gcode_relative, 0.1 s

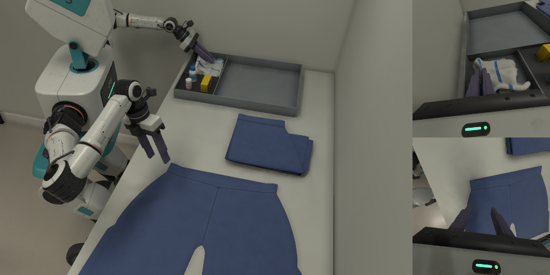R 354 -272 142, 25 -6 -97, 82 -52 25, 59. L 506 501 33, 77 -17 -62, -22 -98 0, 8. Base. Camera 540 -1089 1009, -3 72 -69, 100 4 1

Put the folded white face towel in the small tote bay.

T2 G91 G1 X0.1 Y0.5 Z-0.3 A0.0 B0.0 C0.0 S6.6
